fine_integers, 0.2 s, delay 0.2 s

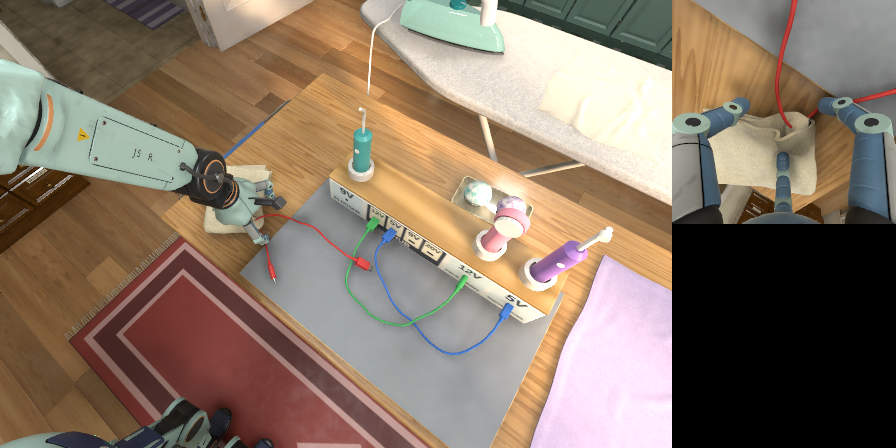R 561 73 25, 25 2 -97, -96 13 -24, 89, tips 0 -51 147, 44 26 147, -49 26 146. Base. Camera 364 -270 661, 37 25 -89, 51 -86 -3
56051,7282,2494,-19390,21995,-2238,8897,0,-5098,14668,4401,2573,14650,-4878,2647,14642,0,0,0

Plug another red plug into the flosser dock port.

57001,6956,1122,-17674,23553,-2614,10765,0,-5435,14668,4969,3075,14771,-5845,4284,14498,-4,-3,-1
